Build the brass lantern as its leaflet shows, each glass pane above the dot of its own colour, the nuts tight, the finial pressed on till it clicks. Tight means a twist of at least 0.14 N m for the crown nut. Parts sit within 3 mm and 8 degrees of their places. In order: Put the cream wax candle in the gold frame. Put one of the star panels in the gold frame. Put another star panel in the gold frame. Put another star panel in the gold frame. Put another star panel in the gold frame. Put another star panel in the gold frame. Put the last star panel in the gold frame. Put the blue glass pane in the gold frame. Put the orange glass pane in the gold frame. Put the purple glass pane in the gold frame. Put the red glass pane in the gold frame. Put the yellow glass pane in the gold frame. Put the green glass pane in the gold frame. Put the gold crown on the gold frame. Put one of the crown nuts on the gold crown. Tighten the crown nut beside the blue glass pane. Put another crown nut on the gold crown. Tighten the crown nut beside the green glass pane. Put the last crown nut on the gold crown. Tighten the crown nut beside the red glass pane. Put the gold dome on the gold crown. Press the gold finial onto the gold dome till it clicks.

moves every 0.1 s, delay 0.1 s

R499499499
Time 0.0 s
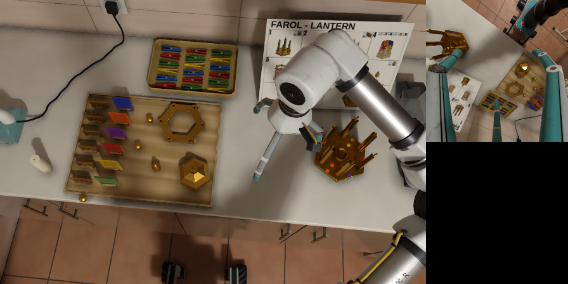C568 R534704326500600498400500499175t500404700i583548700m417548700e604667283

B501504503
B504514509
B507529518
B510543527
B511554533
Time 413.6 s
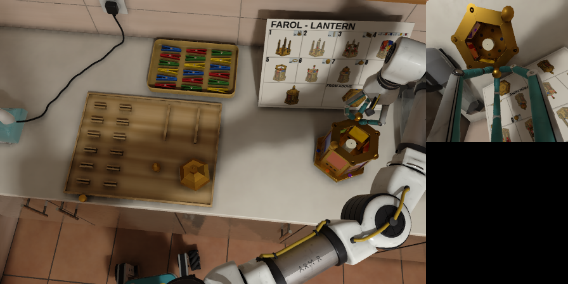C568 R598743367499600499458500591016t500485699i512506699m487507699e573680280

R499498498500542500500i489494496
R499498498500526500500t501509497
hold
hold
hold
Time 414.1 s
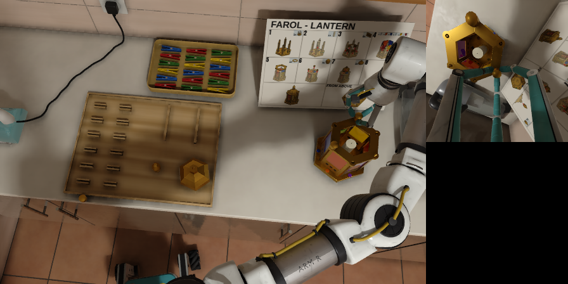C568 R599743369498600500504500600017t500485699i513506699m487508699e573680280

hold
Rt500504499i494497498m504497499
Rt500499500i500500501m500500501
Ri501500500m499500500
Rt500498500i501501500m499501500
Rt500498500i501501499m498501499
R498498499t500497500i502501500m497501500
Rt500494500i505504500m495503500
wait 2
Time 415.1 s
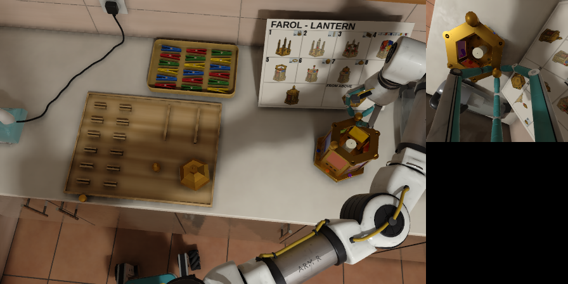C568 R599743369498600500504500600027t500480699i517509700m483510700e573680281

hold
R498498498500493500500
R498499498500481500500
R498499498500464500500
R499499498501447500500
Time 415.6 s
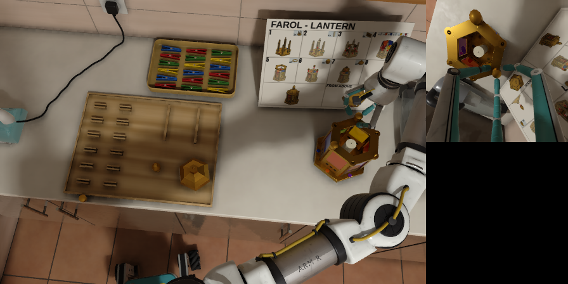C568 R598743368498600499486500599034t500477699i520511700m480512700e573680281

R499498498501435500500
R499498498501429500500
R498498498500427500500
R498498498500426499500
R498498499500426499500
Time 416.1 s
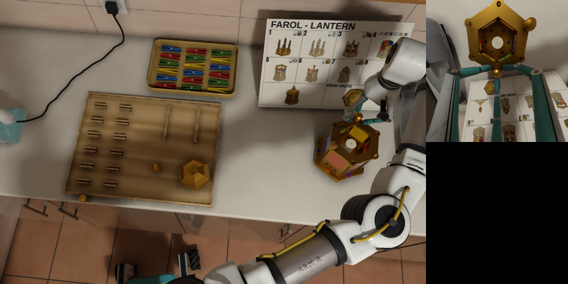C568 R598743364499600499410500543034t500477699i520511700m480512700e573680280

R499498498500426500500
R499498498500426500500
R499499498500426500500
R498499499500426500500
R498498498500427500500
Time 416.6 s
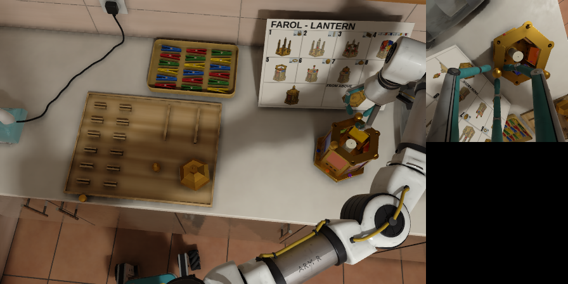C568 R602743362501600498413500450034t500477699i520511700m480512700e573680280

R498498498500427500500
R498498498501427500500
R499498498501426500500
R499498498500426500500
R499498499500426500500
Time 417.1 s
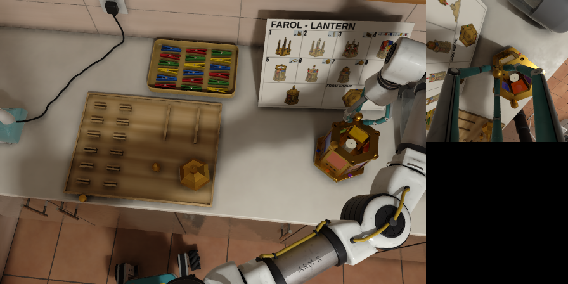C568 R605743364501600500512500401034t500477699i520511700m480512700e573680280

R498498499500426500500
R498498499500426500500
R499498498500427500500
R499498498500427500500
R499498498500427500500
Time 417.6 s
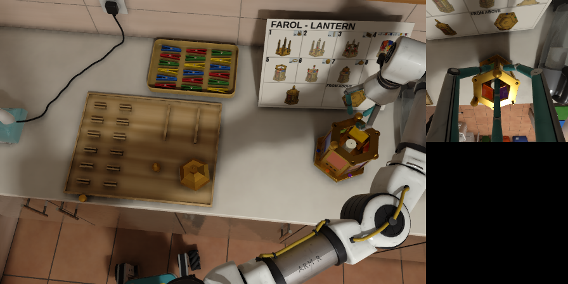C568 R605743368501600501592500462034t500477699i520511700m480512700e573680280

R498498498500426500500
R498498498500426500500
R498498498500433500500
R499499498500446500500
R499499498500463500500t500502499i496498499m503498499
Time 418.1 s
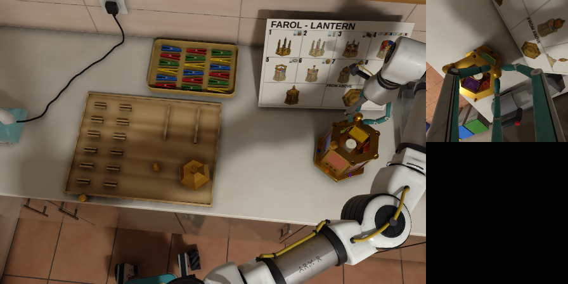C568 R602743370500600501586500551034t500477699i520511700m480512700e573680280

R499499498500480500500t500507498i491495497m508495497
Rt500505500i495497500m504497500
Rt500508501i494496501m506496501
Rt500498501i500500501m499500501
Rt500501499i495497498m505497498
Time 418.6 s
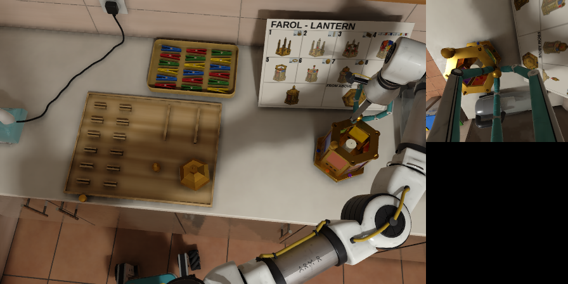C568 R601743370499600501571500570021t500483699i514508700m485508700e573680280

Rt500506497i489494495m511494495
Rt500509496i487492494m513493494
Rt500510497i485491494m515492495
hold
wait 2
R498497498500510500500
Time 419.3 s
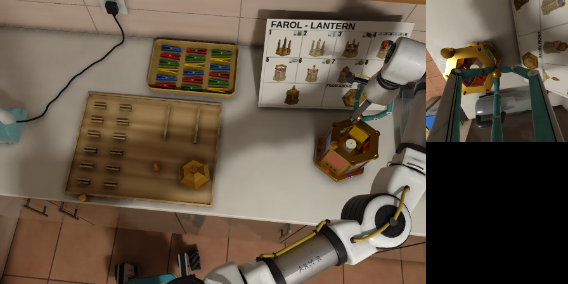C568 R601744370499600501571500570017t500485698i513507699m487507699e573680280

R498497498500521500500
R498498498500537500500
R498498498501549500500
R498498499501558500500i484494495e499498505
R498498499501561500500
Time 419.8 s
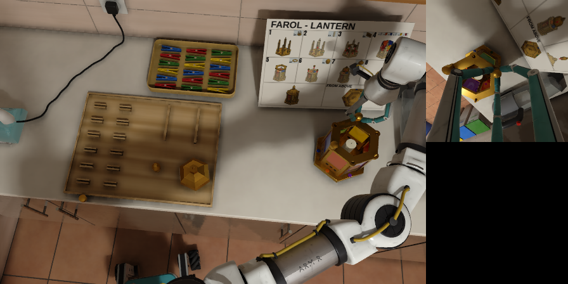C568 R603744370500600501594500534016t500485698i513506699m488508699e573680280

R498498499500562500500m513490495
R498498499500562500500
R498498498500562500500
R498498498500562500500
R498498498501562500500
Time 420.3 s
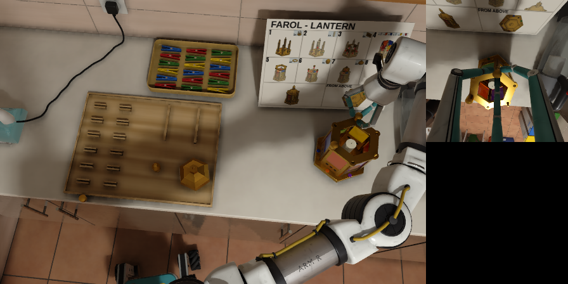C568 R606744367501600501580500440016t500485698i513507699m488508699e573679280

R498498498500562500500t500508498i483494494m513490494
R498498498500561500500
R498498499500561500500
R498498499500561499500
R498498499500562499500
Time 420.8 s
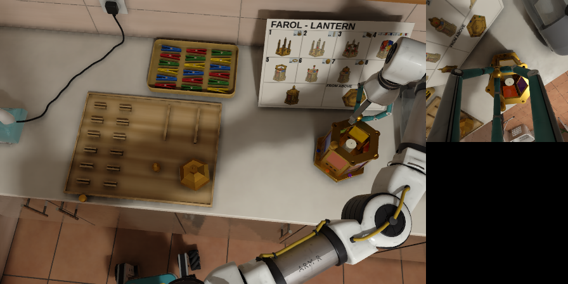C568 R605744364501600500505500400016t500485698i513507699m488507699e573679280

R498498498500562500500
R498498498501562500500
R498498498501562500500
R498498499500562500500
R498498499500562500500
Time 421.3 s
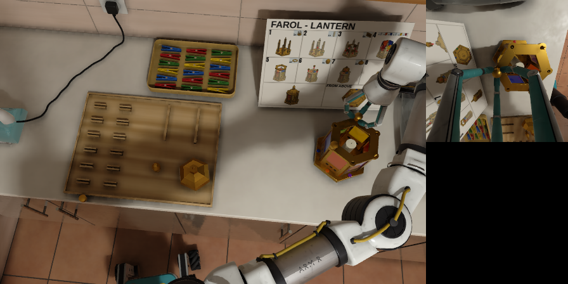C568 R603744362501600499431500427016t500485698i512507699m488507699e574680280

R499498499500560500500
R499498499500552500500
R499498498500541500500
R499498499500525500500
hold
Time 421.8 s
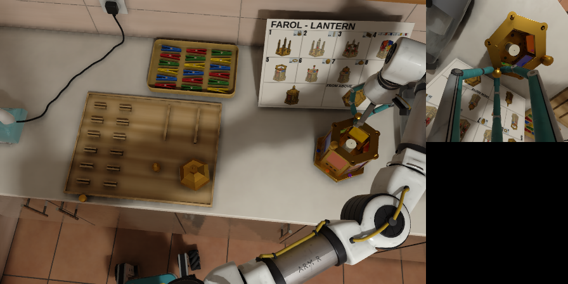C568 R600744363500600498400500497016t500485698i512507699m488507699e573680280

hold
hold
hold
R499498498500512500500
R499498498500525500500
R498498498500542500500
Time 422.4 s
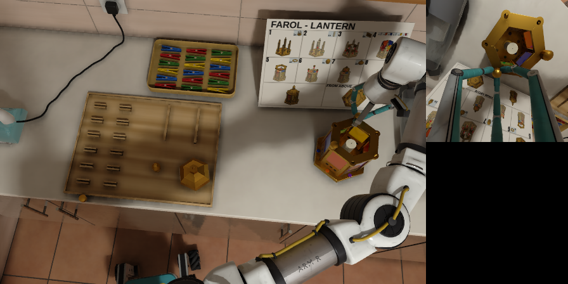C568 R599744363500600498400500507016t500485698i512507699m488507699e573680280

R498498498500554500500
R499498498500562499500
R499498498500566500500
R498498498500567500500
R499498498500566500500
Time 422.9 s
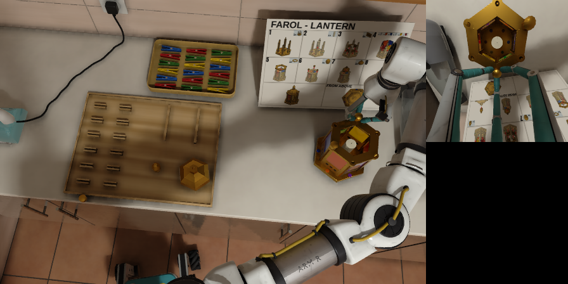C568 R598744366499600499436500577016t500485698i512507699m487507699e573681280

R498498498500559500500
R498498498500549500500i485493494m514492494
R498498498500532500500
hold
hold
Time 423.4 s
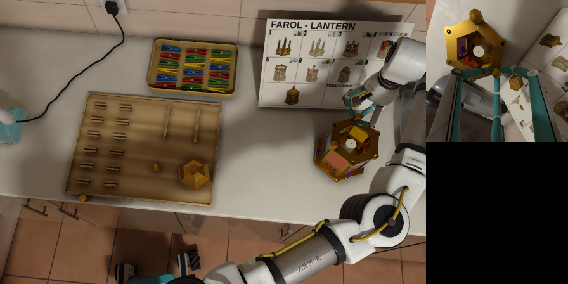C568 R599744369498600500502500600016t500485698i512507699m487507699e573681281

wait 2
Rt500507498i489495496m511494496
Rt500502499i496498499m504498499
Rt500499500i501500500m499500500
Rt500499500i501501500m499500500
Rt500498500i501501500m499501500
Rt500497500i502501500m498501500
Rt500495500i505503500m495503500
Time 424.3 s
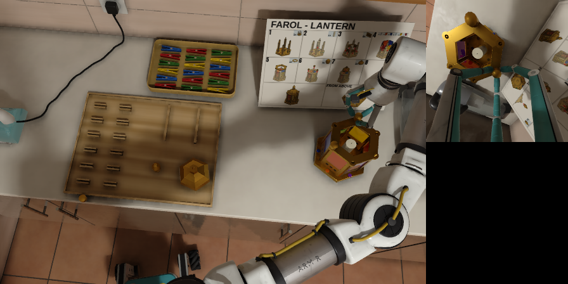C568 R598744369498600500504500600022t500482698i514509699m485509699e573681281

Rt500496501i505503500
Rt500497501i504502500
Ri502501500
R499498498501498499500t500499500
R499498498501487499500
R499498498500473500500
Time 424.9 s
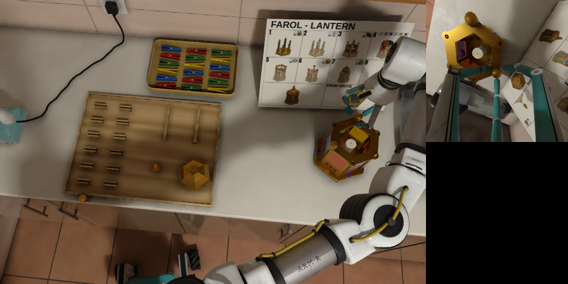C568 R599744369499600500503500600033t500477699i520512699m480511699e573681280

R498498498500454500500e498498506
R498498499500440500500
R498498499500431500500
R499498498500428500500
R499498498500427500500
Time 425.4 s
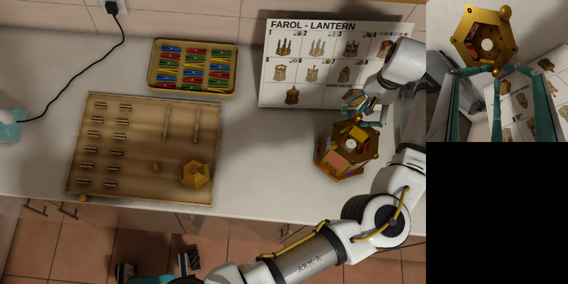C568 R598743366499600499443500582033t500477699i520512699m480511699e573680280

R499499498500426500500
R498498498500426500500
R498499498500426500500
R498498498500426500500
R498499498501426500500
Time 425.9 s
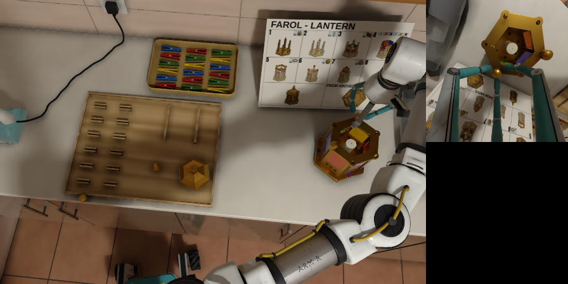C568 R600743362500600498400500491033t500477699i520512699m480511699e573680280

R499498498501427500500
R499498498501427500500
R499498499500427500500
R498498499500426499500
R498498499500426500500
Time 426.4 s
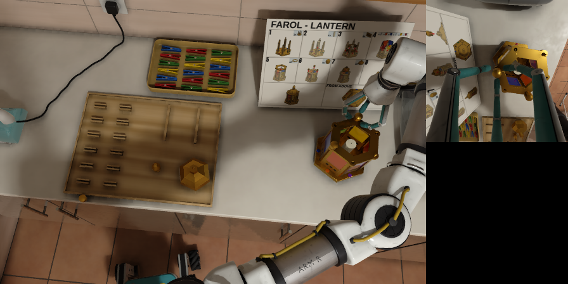C568 R604744363501600499469500405033t500477699i520512699m480511699e573680280

R499498498500426500500
R499498498500426500500
R499499498500426500500
R498499498501426500500
R498498498500427500500
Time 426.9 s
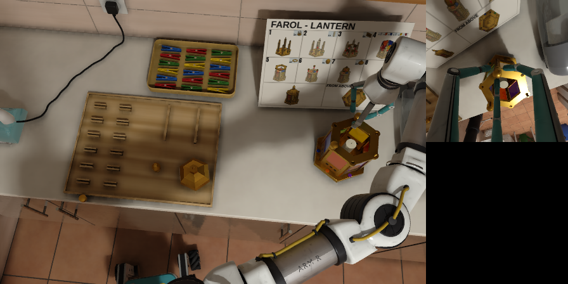C568 R606744366501600500561499420033t500477699i520512699m480511699e573680281

R499498498500427500500
R499498498500427500500
R499498498500426500500
R498498498500428500500
R498498498500439500500
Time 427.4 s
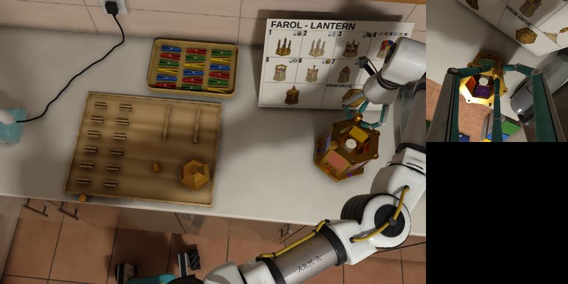C568 R603744370500600501597500524033t500477699i520512699m480511699e573680280

R498498499500454500500t500502500i499499500m501499500
R499498499500472500500t500504499i495497499m505497499
Rt500501500i499499500m501499500
Rt500503499i495497499m504498499
Rt500501501i499499501m501500501
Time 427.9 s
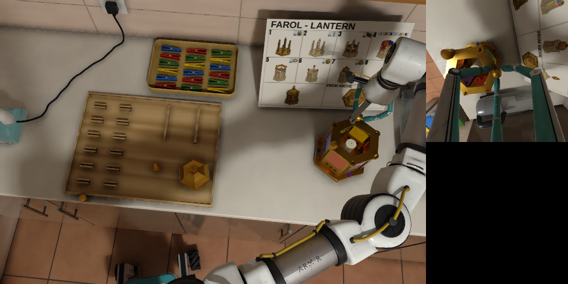C568 R601743370499600501571500570027t500479699i517510699m483510699e573680280

Rt500507501i494497501m506497501
Rt500509501i497498501m503498501
Rt500505500i495497500m504497500
Rt500503498i495497498m505497498
Rt500507496i489494495m511493495
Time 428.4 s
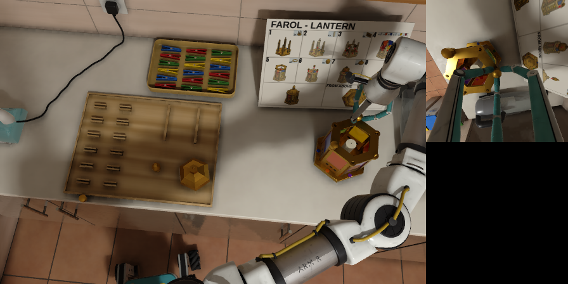C568 R601743370499600501571500570019t500484700i513508700m486508700e573680280

Rt500512495i484491493m516490493
Ri484491493m516491493
R498498498t500512496i484492494
Rm515491494
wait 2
R498498498500512500500
R498498498500525500500e498498505
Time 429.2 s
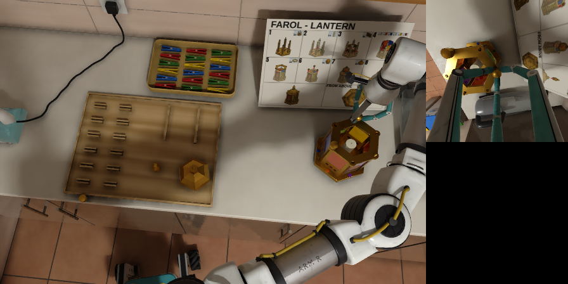C568 R601744370499600501571500570016t500485699i513507699m488508699e573680280

R498498498500542500500
R499498498500554500500
R498498498501562500500
R498498498501565500500
R498498498500564500500
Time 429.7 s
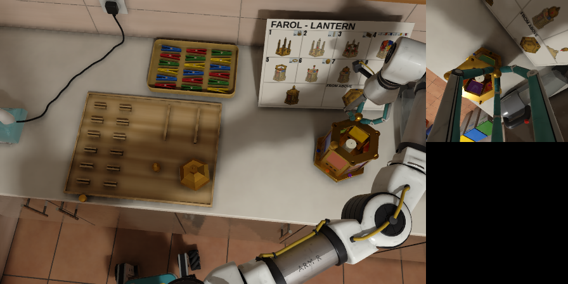C568 R604744370500600501599500511016t500485699i513507699m488508699e573679280

R498498498500558500500
R498498499500540500500
hold
R498498498500507500500
R498498498500502500500
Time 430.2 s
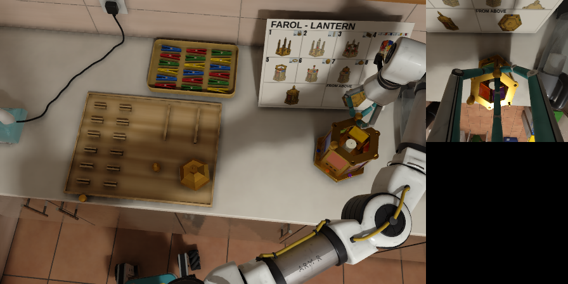C568 R606744368501600501587500450016t500485699i513507699m488508699e573679280

Rt500511497i483492494m515489494
hold
hold
R498498498500514500500
R498498498500528500500
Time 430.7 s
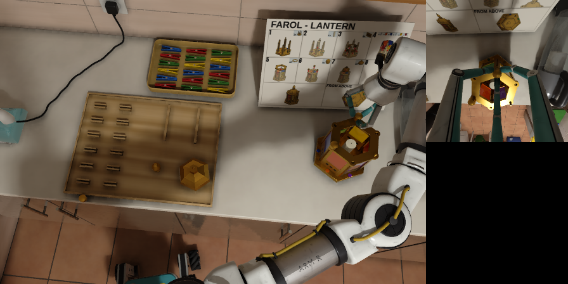C568 R606744368501600501586500449016t500486699i513507700m487508699e573679280

R498498498500544500500
R498498498501551500500
R498498498501549500500
R498498498500541500500
R498498499500526500500
